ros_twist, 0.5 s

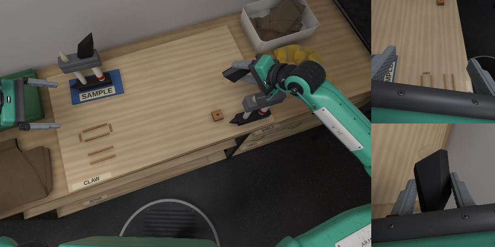R 624 -242 324, 48 58 -65, 32 58 75, 51. L 487 291 347, 23 -76 -61, -97 -20 -12, 110. Base. Camera 213 -83 1002, 33 1 -94, 3 -100 0

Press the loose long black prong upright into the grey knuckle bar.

right_twist: {linear: {x: -0.122, y: -0.194, z: 0.020}, angular: {x: -0.36, y: -0.55, z: 0.28}}
right_gripper: {position: 0.041}
left_twist: {linear: {x: 0.000, y: -0.001, z: 0.000}, angular: {x: 0.00, y: 0.00, z: 0.00}}
left_gripper: {position: 0.110}
cmd_vel: {linear: {x: 0.000, y: 0.000}, angular: {z: 0.000}}
